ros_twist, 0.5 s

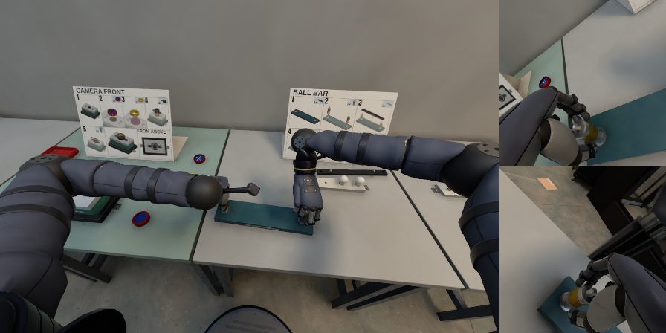R 437 -121 66, 0 0 -100, -97 -24 0, 32, tips 15 23 124, 24 70 125, 6 71 125, -10 40 66, -22 39 59. L 440 140 66, 0 -1 -100, -98 -21 0, 33, tips 15 -23 124, 24 -71 126, 7 -70 125, -10 -40 66, -21 -39 60. Camera 131 11 556, 70 10 -71, 14 -99 0

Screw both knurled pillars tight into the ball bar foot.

right_twist: {linear: {x: 0.000, y: 0.000, z: 0.000}, angular: {x: 0.00, y: 0.00, z: 0.00}}
right_gripper: {position: 0.023}
right_thumb: {thumb_x: 0.000, thumb_y: 0.010, thumb_z: 0.000}
right_index: {index_x: -0.001, index_y: -0.009, index_z: 0.000}
right_middle: {middle_x: 0.000, middle_y: -0.010, middle_z: 0.000}
right_ring: {ring_x: 0.000, ring_y: 0.000, ring_z: 0.000}
right_little: {little_x: 0.000, little_y: 0.000, little_z: 0.000}
left_twist: {linear: {x: 0.000, y: 0.000, z: 0.000}, angular: {x: 0.00, y: 0.00, z: 0.00}}
left_gripper: {position: 0.022}
left_thumb: {thumb_x: 0.000, thumb_y: -0.010, thumb_z: 0.000}
left_index: {index_x: 0.000, index_y: 0.014, index_z: 0.000}
left_middle: {middle_x: 0.000, middle_y: 0.012, middle_z: 0.000}
left_ring: {ring_x: 0.000, ring_y: 0.000, ring_z: 0.000}
left_little: {little_x: 0.000, little_y: 0.000, little_z: 0.000}
